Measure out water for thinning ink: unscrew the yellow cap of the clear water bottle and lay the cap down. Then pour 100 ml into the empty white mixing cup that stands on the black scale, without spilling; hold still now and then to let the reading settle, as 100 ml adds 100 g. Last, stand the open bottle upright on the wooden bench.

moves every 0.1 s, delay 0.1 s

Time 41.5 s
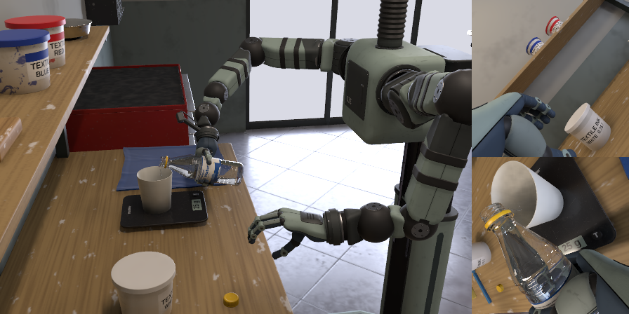C524 R480639544522502402477597496039t509512603i519564604m506562607r490567603e513583646 L514631449430571502571571498050t513492604i517430605m504429605r490429602e593560447

hold
hold
hold
R502495502500501496500
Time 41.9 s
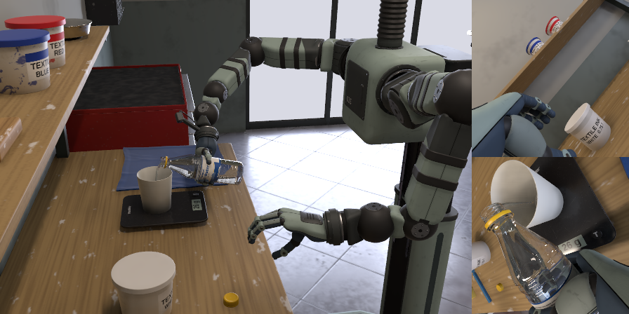C524 R480639544522501403478598496039t509512603i519564604m506562607r490567603e513583645 L514631449430571502571571498050t513492604i517430605m504429605r490429602e593560447

R503493502501501493500
R502493501501500495500
R502496501501499497500
R501497501
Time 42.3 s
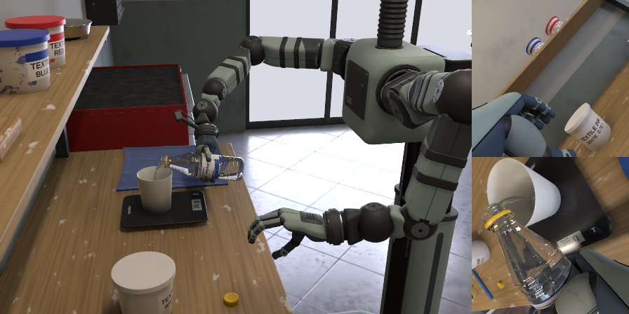C524 R481637544522501402485599497039t509512603i519564604m506562607r490567603e513582645 L514631449430571502571571498050t513492604i517430605m504429605r490429602e593560447

R501497501500500499500
hold
R501498502500500499500
R501498502501500499500
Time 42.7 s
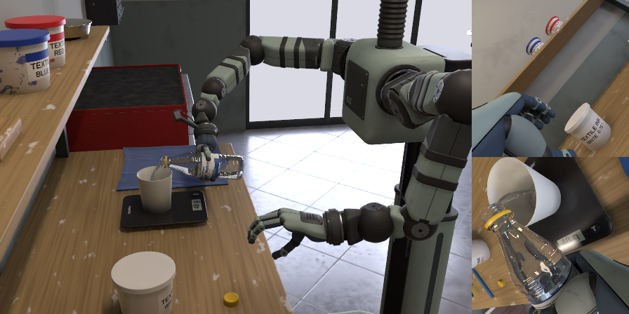C524 R481636544522500402486599497039t509512603i519564604m506562607r490567603e513582645 L514631449430571502571571498050t513492604i517430605m504429605r490429602e593560447

R502498501501500499500
R502497500
R502497501500500499500
hold
